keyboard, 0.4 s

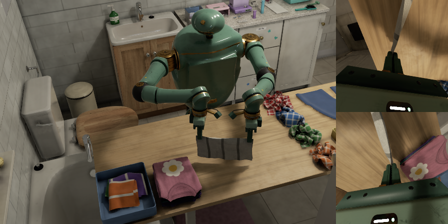R 70 1087 1194, -3 99 -13, -17 -13 -98, 3. L 292 1086 1156, -2 99 -13, 17 13 98, 3. Base. Camera 1243, -4 62 79, 100 7 0

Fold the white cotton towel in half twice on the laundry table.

R> a2 s2 L> a1 s2 z2
